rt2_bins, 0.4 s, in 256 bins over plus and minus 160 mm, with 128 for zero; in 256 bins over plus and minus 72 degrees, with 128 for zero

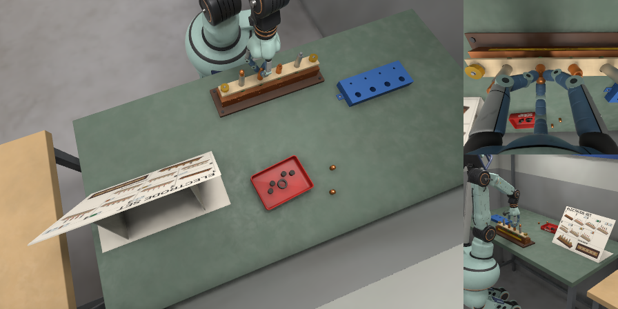R 240 86 117, 2 2 -100, 35 94 3, 10, tips 0 -12 146, 11 6 146, -12 7 146. Base. Camera 716 -91 760, -30 4 -95, 19 98 -2

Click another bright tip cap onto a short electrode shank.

0 128 128 130 128 128 128 232 128 116 134 144 137 137 113 136 136 128 128 128
